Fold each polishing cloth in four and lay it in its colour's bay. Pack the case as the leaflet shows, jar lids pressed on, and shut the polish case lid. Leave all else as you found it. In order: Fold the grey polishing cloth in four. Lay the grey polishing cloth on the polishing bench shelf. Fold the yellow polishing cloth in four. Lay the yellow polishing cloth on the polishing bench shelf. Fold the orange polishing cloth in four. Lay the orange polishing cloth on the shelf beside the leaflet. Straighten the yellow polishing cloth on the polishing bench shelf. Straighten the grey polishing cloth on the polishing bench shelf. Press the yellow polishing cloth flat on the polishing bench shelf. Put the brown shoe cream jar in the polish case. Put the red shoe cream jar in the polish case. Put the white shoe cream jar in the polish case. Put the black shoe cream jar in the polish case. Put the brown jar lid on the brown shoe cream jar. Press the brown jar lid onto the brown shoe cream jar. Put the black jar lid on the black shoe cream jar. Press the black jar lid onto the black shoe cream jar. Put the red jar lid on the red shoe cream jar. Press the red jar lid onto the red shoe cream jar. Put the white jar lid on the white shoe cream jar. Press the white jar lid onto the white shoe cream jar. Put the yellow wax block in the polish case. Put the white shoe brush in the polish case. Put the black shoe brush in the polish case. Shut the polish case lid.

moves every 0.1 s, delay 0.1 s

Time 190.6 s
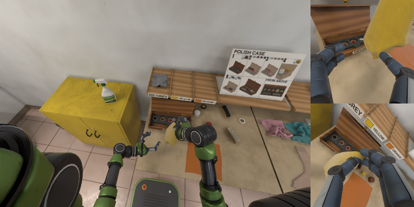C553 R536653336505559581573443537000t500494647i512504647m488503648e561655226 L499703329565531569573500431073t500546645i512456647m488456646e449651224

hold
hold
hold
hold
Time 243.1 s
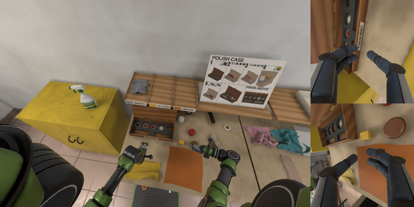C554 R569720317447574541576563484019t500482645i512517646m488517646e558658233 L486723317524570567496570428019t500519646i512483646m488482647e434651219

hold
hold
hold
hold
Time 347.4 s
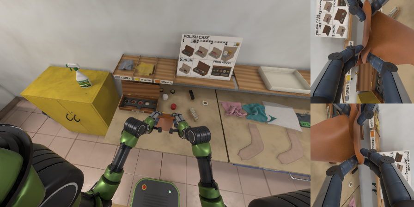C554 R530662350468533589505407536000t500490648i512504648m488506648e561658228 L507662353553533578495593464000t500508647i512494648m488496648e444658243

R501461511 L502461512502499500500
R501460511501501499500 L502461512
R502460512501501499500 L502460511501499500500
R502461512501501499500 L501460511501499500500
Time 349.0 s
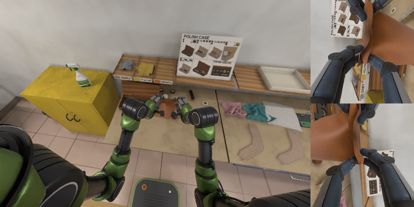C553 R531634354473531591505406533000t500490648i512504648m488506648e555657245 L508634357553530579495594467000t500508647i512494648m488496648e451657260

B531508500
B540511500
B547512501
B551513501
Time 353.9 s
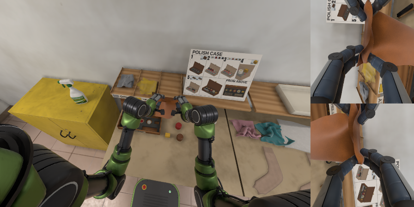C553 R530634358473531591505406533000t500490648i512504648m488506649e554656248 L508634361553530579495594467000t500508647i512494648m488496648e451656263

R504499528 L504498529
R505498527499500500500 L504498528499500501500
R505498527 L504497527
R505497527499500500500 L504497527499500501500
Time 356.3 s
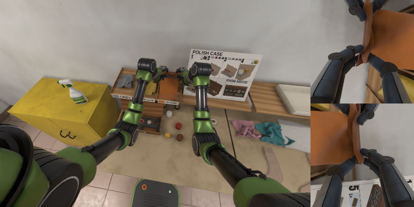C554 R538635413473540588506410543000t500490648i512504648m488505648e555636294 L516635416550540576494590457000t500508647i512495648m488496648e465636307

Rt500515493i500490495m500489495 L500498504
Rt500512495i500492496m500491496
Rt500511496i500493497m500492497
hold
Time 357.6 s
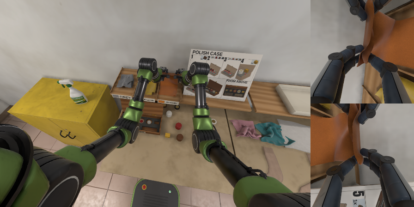C554 R538640414474545586507412548000t500490648i512504648m488506649e554635296 L516640418549545575493587452000t500508647i512495648m488496648e465635309

R497518486495501500500t500515493i500489495m500489495 L497519486495499502500
R496518484495501500500t500516493m500488495 L497518484495499502500
R496518483495501500500t500515493m500489495 L496517483495499501500
R496517484495501500500t500516493m500488495 L496516484495499501500
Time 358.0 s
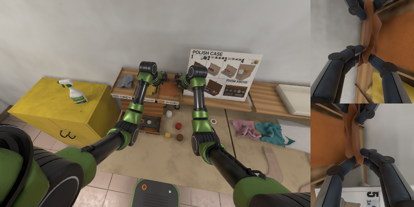C554 R537647411475550583508416553000t500490648i512504648m488506648e554637293 L515647414547550572492584447000t500508647i512495648m488496648e464637306

R497517484495501500500t500513495i500491496m500490496 L496517484495499501500
R497517483495501500500t500511496i500493497m500492497 L496517484495499502500
R497517483495501500500 L496517483495499502500
R497517483495501500500t500512495i500492496m500491496 L497517483496499502500
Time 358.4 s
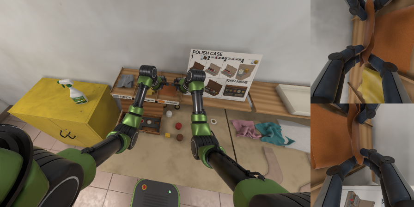C554 R536653406476554580509419558000t500490648i512504648m488506649e553639290 L514653409546555570492581442000t500508647i512495648m488496648e464639303

R498517483495501500500t500513494i500491496m500490496 L497516483496499501500
R498514485t500514494i500490496 L498513486496499501500
R499511488497500500500t500515493i500489495m500489495 L498510489
R499507492m500488495 L499506493
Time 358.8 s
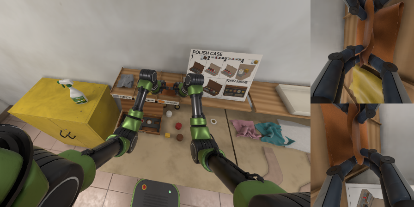C554 R535658402477558578509422561000t500490648i512504648m488506649e553642287 L513658405545558568491578439000t500508647i512495648m488496648e463642300

Rt500516492i500488494m500488494 L499503496
hold
Ri500488495
Rt500516493
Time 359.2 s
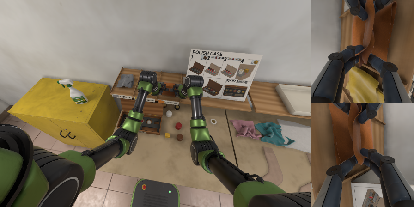C554 R535661399477560577509423563000t500490648i512504648m488506648e553643286 L513661403544560567491577437000t500508647i512495648m488496648e463643299

Rm500488495
hold
Ri500489495 Lt500487494
R501499500t500510494i500495496m500494496 L499499499t500493496i500505497m500505497
Rt500499497i500506498m500504498 L499499500t500503498i500495499m500494499
R501498501t500492498i500513499m500511499 Lt500510499i500488499m500487499
R501498500t500490499i500514499m500513499 L499499501t500512499i500487499m500486499
R501498500i500511500 L500498501t500510500m500489500
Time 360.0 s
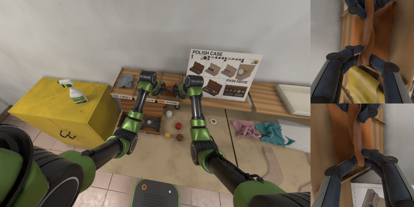C554 R535661400477560577509423563002t500489645i512508646m488508646e553642286 L512661403544560567491577437001t500510645i512491647m488492646e463642299

R500498499i500505500m500505500 Lt500504500i500495500m500495500
R501498494t500499500 L498498495i500499500
R501497487 L496498488
R502497479501500500500 L492497481501501500500
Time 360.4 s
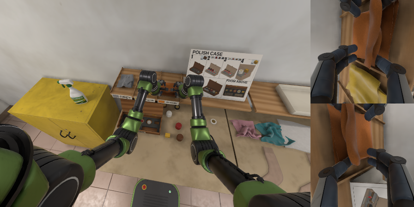C554 R535660400477560577509423563020t500481645i512518646m488518646e553642286 L512660403544560567491577437020t500519645i512482646m488482646e463642299

R502496473502500500500 L490496476502501499500
R503495470503500500500 L488494473503501499500
R504494469503500500500 L488493471503501499500
R505493469504499500500 L488492471504501499500
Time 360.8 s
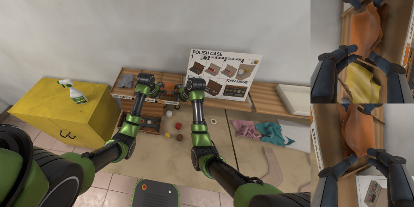C554 R536659392477558578509422562020t500481645i512518646m488518646e553646280 L509659397545559568491578438020t500519645i512482646m488482646e460646294

R505493470504499500500 L488491471504501499500
R506493470504499500500 L487492472504500499500
R506492470505500499500 L486492473504500499500
R507492470505500499500 L485493473504500499500
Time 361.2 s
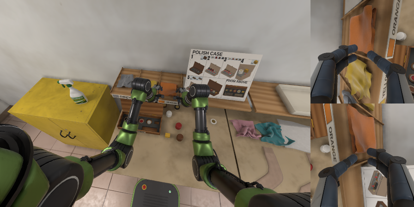C554 R538657383476555580509419558020t500481645i512518646m488518646e554650272 L505657388546555570491581442020t500519645i512482646m488482646e457650286

R508492470505500499500 L484493472504500500500
R509493470504500499500 L483494472505500500500
R510493470504501499500 L482495473505499500500
R511494470504501499500 L481495474504499500500
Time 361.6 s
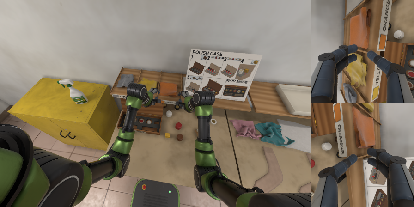C554 R540655374477551583508416554020t500481645i512518646m488518646e555654262 L500655380546552572492584446020t500519645i512482646m488482646e454654277

R511494471504501499500 L481495476504499500500
R510496475503501499500 L484496479504499500500
R507497481503501499500 L488497484
R504498488 L493498490
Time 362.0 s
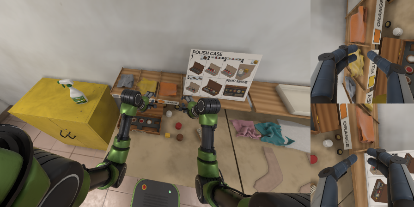C554 R544653365478548585508414550020t500481645i512518646m488518646e556656253 L495653372545548575492586450020t500519645i512482646m488482646e451656268

hold
hold
hold
B500501500
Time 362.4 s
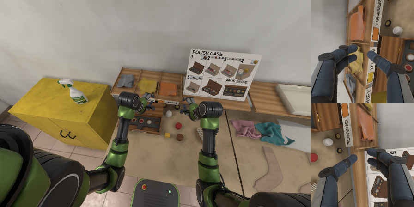C554 R545653363479546586507413549020t500481645i512518646m488518646e556657250 L493653370545547576493587451020t500519645i512482646m488482646e450657266

B501508500
B502521500
L496500499 B503534500
B503545501
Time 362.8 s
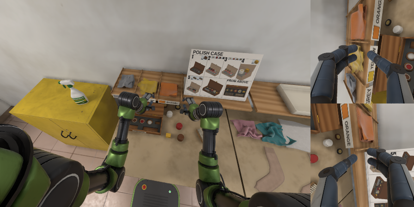C554 R543653363479546586508413549020t500481645i512518646m488518646e552657251 L491652371545547576492587451020t500519645i512482646m488482646e446657266

B504552501
B504555501
B504551501
B504544501
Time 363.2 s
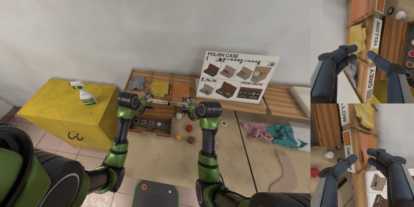C553 R541653363479547586507413549020t500481645i512518646m488518646e552657250 L489653371545547576493587451020t500519645i512482646m488482646e446657266

B503533500
B501519500
hold
hold
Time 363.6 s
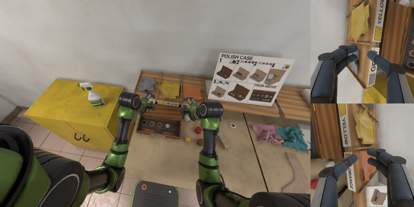C554 R544653364479547586507413549020t500481645i512518646m488518646e557657251 L492654372545547576493587450020t500519645i512482646m488482646e451657267

hold
hold
hold
hold
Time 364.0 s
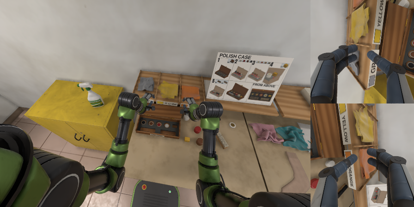C554 R544655360477546586507413549020t500481645i512518646m488518646e555660248 L492656367544547577493587451020t500519645i512482646m488482646e449660262

hold
hold
hold
R501500498t500497500i500503500m500503500 L504497501498497499500t500503500i500497500m500497500
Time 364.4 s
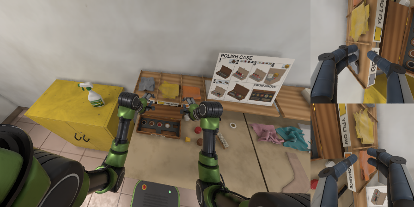C553 R549651366478547586506413549020t500481645i512518646m488518646e562655254 L496651373544547577494587450020t500519645i512482646m488482646e456655267

R500501498t500489500i500511500m500511500 L507495504496493497500t500511500i500489500m500489500
R498503498501500500500t500484500i500516500m500516500 L509493507493488494500t500519500i500480500m500481500
R497504497 L512491509491485492500t500520500i500480500m500480500
R497505497501499500500 L513490510490483491500
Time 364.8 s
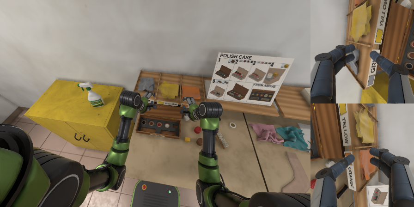C553 R548651366478546586507413549031t500475645i512523647m488523647e561655254 L497650374541548577497585448031t500525646i512477646m488477646e456655270

R497504496 L515490511490483491500
R498504496502499500500 L515490511489483491500i500497500
R498504496 L515490511489482491500
R498504496 L515490511489482491500
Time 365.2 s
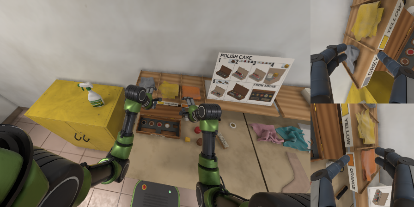C553 R547653365477545586506412548052t500465645i512534647m488534647e561655251 L502647378531554578518578440064t500542646i512460646m488460646e459653277

R497504497501499500500 L514491511489482491500
R497504497 L514490510490483491500
R497505497501499501500 L514490511490483491500
R497505496502499501500 L515490511490482491500
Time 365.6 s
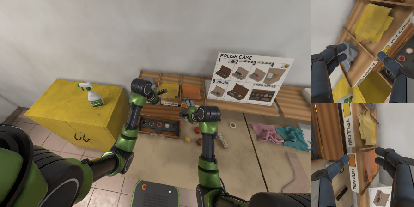C553 R547654365476544586506412547052t500465645i512534647m488534647e561656249 L506645382521561577538567436065t500542645i512460646m488460646e463650285

R497505496 L515492511489482492500
R497504496 L515493511488483492500
R497504497501500500500 L514495512488483492500
R497504497501500500500 L512498514488483493500
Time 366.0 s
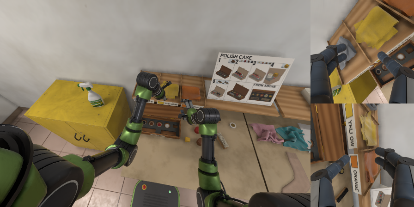C553 R546656364475543587506411546052t500465645i512534647m488534647e561656246 L511642386512568572557555439065t500542645i512460646m488459646e468646292

R497504497501499500500 L512502515487483494500
R497504497502499500500 L511505515486483494500
R497505497 L511506516486484494500
R497505497 L511507516486484494500
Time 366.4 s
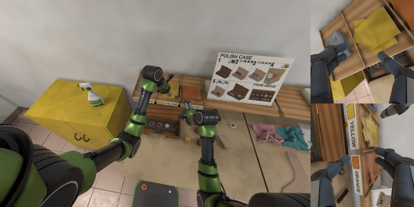C553 R545658363475542587506411544052t500465645i512534647m488534647e561656244 L515643391504578563572542444065t500542645i512460646m488459646e471641300

R497504497 L510507516486484495500
R497504497501499500500 L509508517486484495500
R497504497502499500500 L509508517485484495500
R497505497 L509508517485484494500
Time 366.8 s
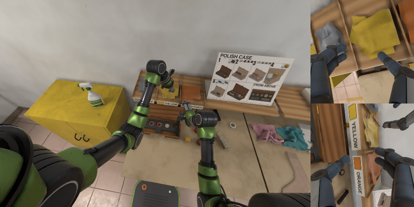C553 R544659362474541588506410543053t500465645i512534647m488534647e560656242 L518646396499587550583528453065t500542645i512460646m488459646e474635307

R497505497 L509508516485483494500
R497504497 L509508516486483494500
R497504496501499500500 L509508516486484495500
R496504496 L509507516486484495500
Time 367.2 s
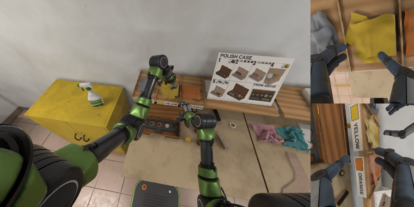C553 R543661362474539588506410542053t500465645i512534647m488534647e561656240 L520649401497593536592517464065t500542645i512460646m488459646e476628315

R496504496502499501500 L509507516486484495500
R497505497 L509507516486484494500
R497505497 L508507516486484494500
R498504497501500500500 L507506513489486495500
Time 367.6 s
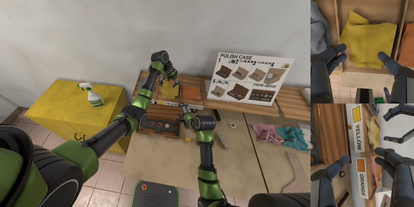C553 R542662361472538588506409541053t500465645i512534647m488534647e561656238 L524652407497598518598506481065t500542645i512460646m488459646e478619322

R498503498 L505505510491489497500
R498502498
hold
L500500499500499499500
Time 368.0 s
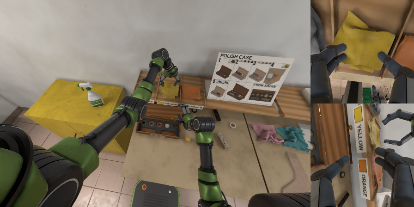C553 R542664360472537589506409540053t500465645i512534647m488534647e561656237 L526654411500600506600500494065t500542645i512460646m488459646e479611328

L499499499
L499499499
hold
R500499499
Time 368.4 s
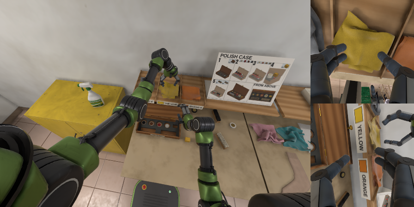C553 R542664360472537589506409540053t500465645i512534647m488534647e561656237 L526654411501600506600500495065t500542645i512460646m488459646e479611328

hold
L499499498
R499498498 L499498498
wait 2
R499499499 L499499498
hold
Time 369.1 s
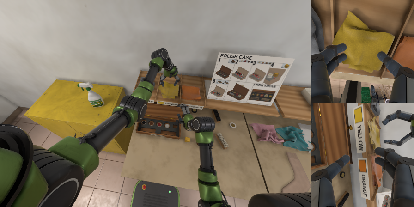C553 R542664360472537589506409540053t500465645i512534647m488534647e561656237 L526654411501600506600500495065t500542645i512460646m488459646e479611328

hold
L500502499499500500500
L500505499
L501509500498500500500
L501511500
L501512500498500500500
